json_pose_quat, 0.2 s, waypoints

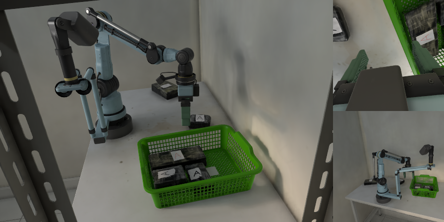R 289 -196 132, -5 -4 -100, -17 -98 5, 94. Camera 171 -1023 581, 5 89 -45, 99 -10 -9
{"arm": {"position": [0.289, -0.196, 0.132], "rotation": [0.023, 0.996, -0.087, -0.022], "gripper": 0.094}}

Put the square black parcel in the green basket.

{"arm": {"position": [0.311, -0.144, 0.128], "rotation": [0.013, 0.993, -0.118, -0.012]}}
